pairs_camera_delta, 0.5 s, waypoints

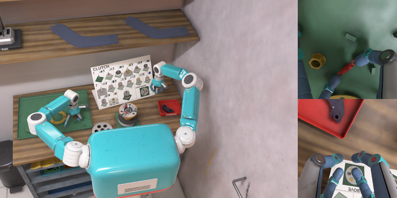R 53 -56 1946, -9 65 75, -99 -17 2, 24, tips 0 -19 123, 19 0 123, 0 19 123, -19 0 123. L -488 124 1889, -8 65 75, 82 47 -32, 36, tips 0 25 111, 91 0 113, 0 -25 111, -90 0 114. Base. Camera 1555, 9 -65 -75

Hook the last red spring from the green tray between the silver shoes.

R: position x=+0 y=+0 z=+0 grip=+1 thumb thumb_x=+0 thumb_y=+0 thumb_z=+0 index index_x=-1 index_y=+0 index_z=+0 middle middle_x=+0 middle_y=+0 middle_z=+0 ring ring_x=+0 ring_y=+0 ring_z=+0 | L: position x=+0 y=-3 z=-3 grip=-15 thumb thumb_x=+0 thumb_y=-3 thumb_z=-1 index index_x=-4 index_y=+0 index_z=+3 middle middle_x=+0 middle_y=+5 middle_z=-2 ring ring_x=+3 ring_y=+0 ring_z=+2 | base forward=+0 left=+0 turn_left=+0.0
